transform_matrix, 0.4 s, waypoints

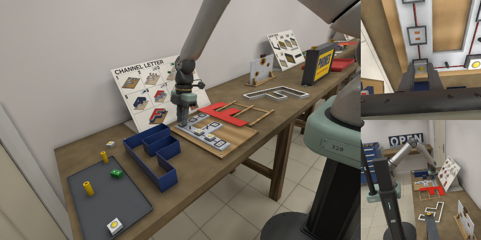R 231 -496 820, 21 0 -98, 0 100 0, 23. Camera 608 33 1148, -51 -73 -44, -78 62 -12
matrix: -0.977 0.001 0.214 0.231 0.001 1.000 -0.003 -0.496 -0.214 -0.002 -0.977 0.820; gripper: 0.023

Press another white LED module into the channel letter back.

matrix: -0.977 0.001 0.211 0.230 0.000 1.000 -0.002 -0.495 -0.211 -0.002 -0.977 0.820; gripper: 0.038
